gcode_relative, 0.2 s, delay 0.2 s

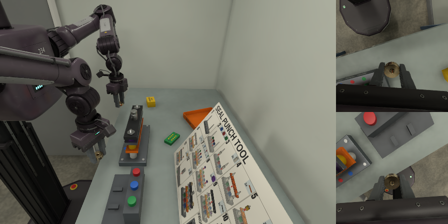R 344 -177 972, 0 0 -100, -48 -88 0, 31. L 341 179 973, 0 0 -100, 37 93 0, 31. Base. Camera 551 -583 1401, 4 85 -53, 100 -3 3

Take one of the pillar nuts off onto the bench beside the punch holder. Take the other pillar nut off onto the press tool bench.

T1 G91 G1 X0.5 Y0.3 Z-33.5 A-0.2 B-0.1 C0.1 S0.0
T2 G91 G1 X-0.3 Y0.2 Z-33.6 A0.0 B0.0 C0.0 S0.0
